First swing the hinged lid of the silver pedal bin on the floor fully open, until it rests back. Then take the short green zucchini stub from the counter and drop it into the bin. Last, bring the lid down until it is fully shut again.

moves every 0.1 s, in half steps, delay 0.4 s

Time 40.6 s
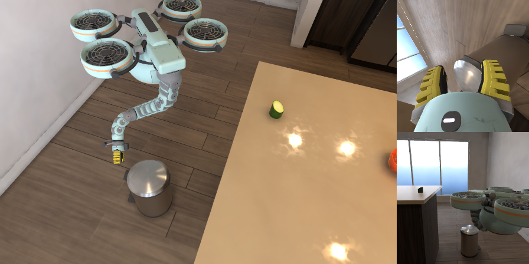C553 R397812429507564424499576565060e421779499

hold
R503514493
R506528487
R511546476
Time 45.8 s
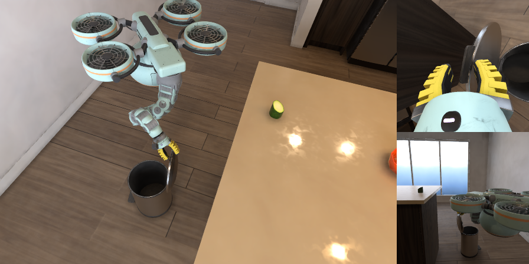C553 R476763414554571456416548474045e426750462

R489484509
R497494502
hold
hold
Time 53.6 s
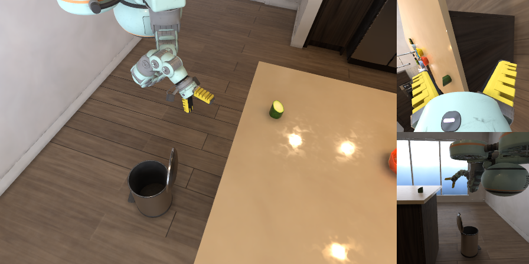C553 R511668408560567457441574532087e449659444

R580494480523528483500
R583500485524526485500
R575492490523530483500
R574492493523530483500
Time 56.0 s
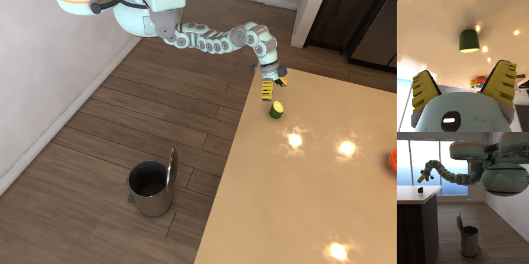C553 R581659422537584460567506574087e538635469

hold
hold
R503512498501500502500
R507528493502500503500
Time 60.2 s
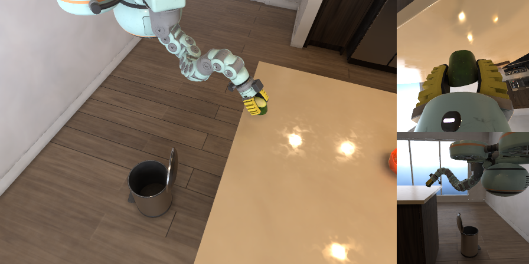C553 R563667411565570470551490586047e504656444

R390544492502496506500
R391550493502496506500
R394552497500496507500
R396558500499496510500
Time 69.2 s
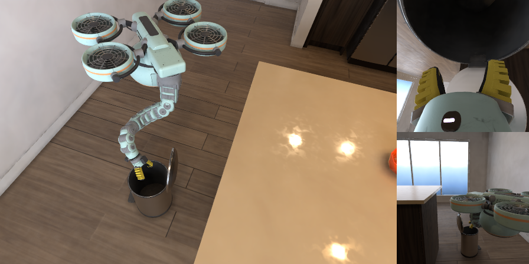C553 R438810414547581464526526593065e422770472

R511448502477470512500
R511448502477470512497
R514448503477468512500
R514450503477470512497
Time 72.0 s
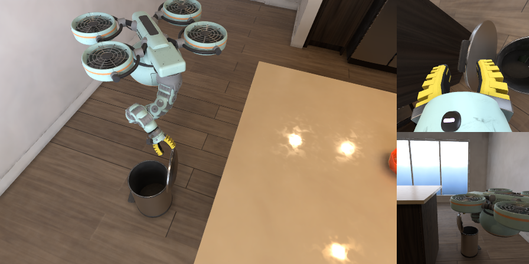C553 R471759418555571456417549476048e421747465

hold
hold
hold
hold
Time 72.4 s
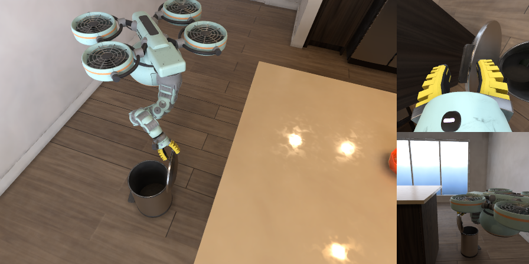C553 R476764414555571456416548474048e426751462

R493498500500502500490
R482494502497504499500
R465490505496508498500
R449488509494514499500
R428492510493520497481
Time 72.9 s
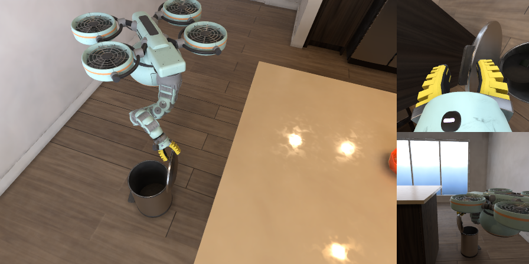C553 R477765414555571456416548474048e426750463

R412500511492526495488
R402510513491532494500e467514583
R397518514490536492503
R398526515492538491500
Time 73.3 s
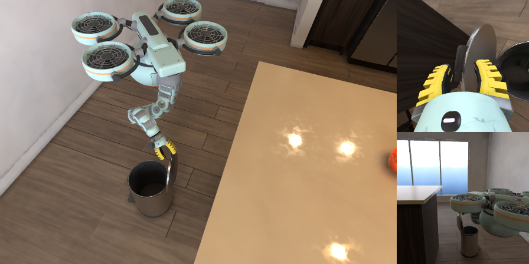C553 R469763415552569450415548479039e421750469

R404530514494538490500e498540568
R412538514495540489503e506542558
R418544510497540488508
R424552508498538485500
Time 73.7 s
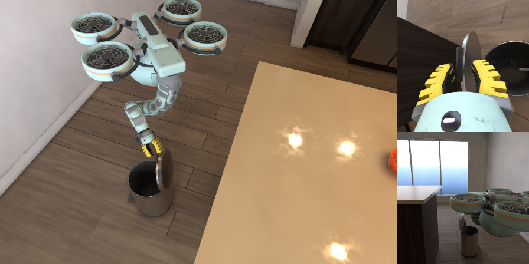C553 R452764416544565437414551493035e416752482

R431558506499536484500e518548529
R435562506501536480500e519550519
R440564503503536479500e517540515
R443568501505536478500
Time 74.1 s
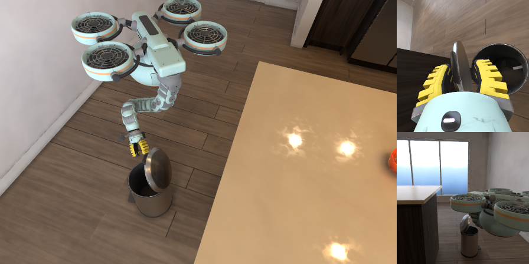C553 R434772419530559425419558514044e416760494

R450574499505534478504
R451578498505532475500
R457582496506530472500
R462582496508528471500
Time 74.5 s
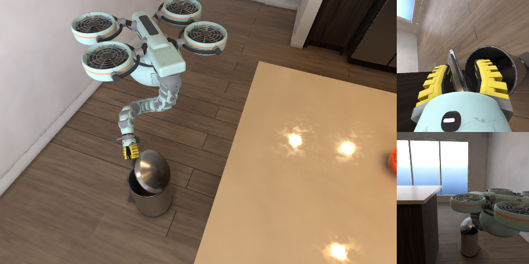C553 R419785419517557419436568535044e420771499

R469584496508528471495
R476580496508526471500
R483576496509524473500
R489566498510522475505
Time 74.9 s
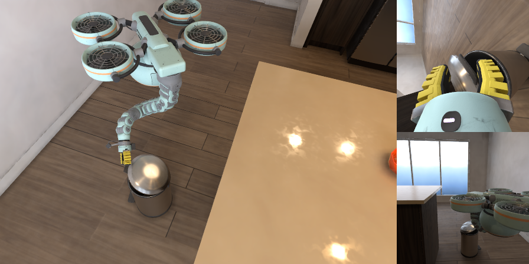C553 R410799419510558419455575548049e422777498

R494556494511520476500
R498538494507514481500
R500526493505510485500
R503514493
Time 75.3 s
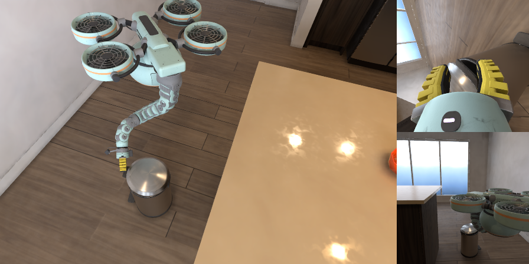C553 R403818419507561421483579560048e424785493

R503508493
R502504496
R501504497
hold
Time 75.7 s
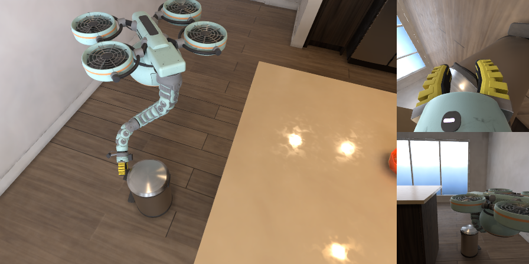C553 R402825419507564424497577564046e424787490

R499504498
R500504500
R500504500
R500504500
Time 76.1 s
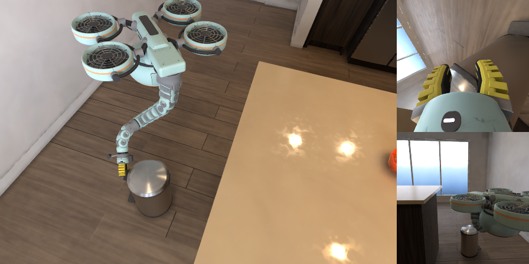C553 R402827418508564424499576564046e424787490

R500504500
R500506500
R500508500
R500508500
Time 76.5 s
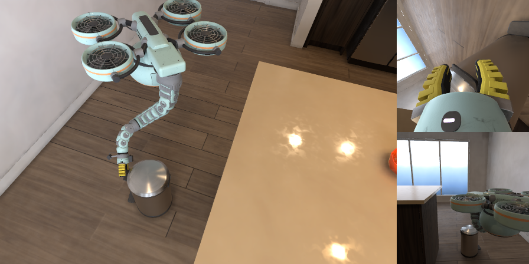C553 R402828418508564424499576564046e424788489

R502506499
hold
hold
R500500500
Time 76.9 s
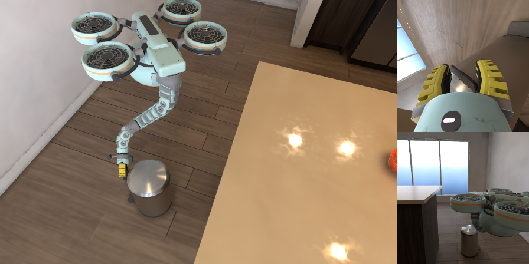C553 R402829418508564424499576564046e425788489

hold
hold
R497496507502500499514
R494490513502502499520
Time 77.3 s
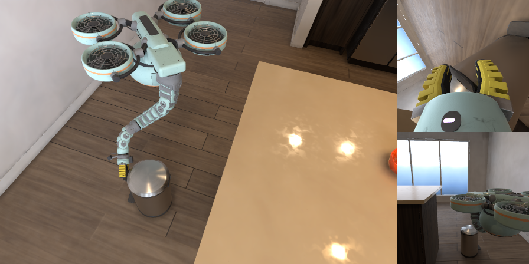C553 R402830418508564424499576564046e425789489

R486478523
R481466533500500500530
R478448543500500500500
R479434545500500500530
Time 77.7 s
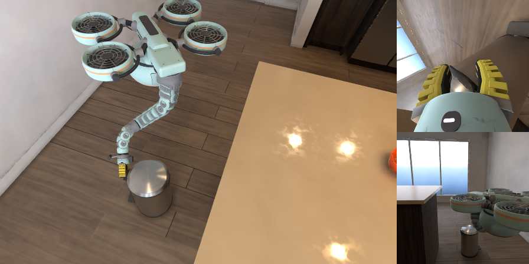C553 R402829419508565424499576565046e425788489

R483420540
R486412530499500498518e477448538
R494406516
R496410505
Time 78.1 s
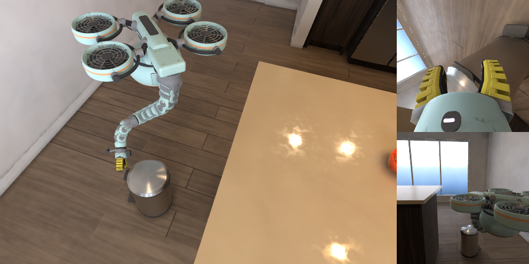C553 R398819427507565424499576565069e422783497

R497428499
R498454501e489488498
R502476499
hold
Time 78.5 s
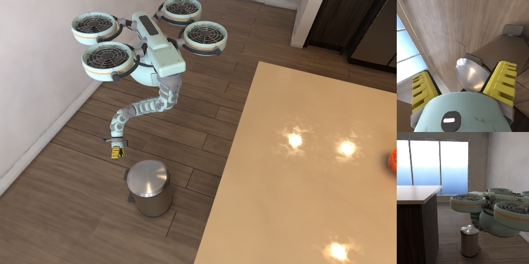C553 R397804431507565424500576565087e418776503

R500500500
hold
hold
hold
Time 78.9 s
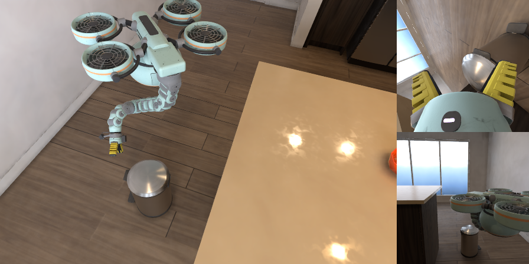C553 R396795431507565424500576565087e416771503

hold
hold
hold
hold
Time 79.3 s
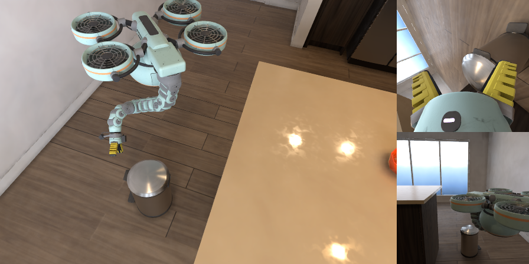C553 R396795431507565424500576565087e416771503

hold
hold
hold
hold
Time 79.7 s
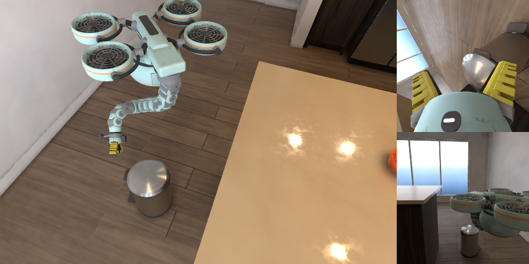C553 R396795431507565424500576565087e416771503

done
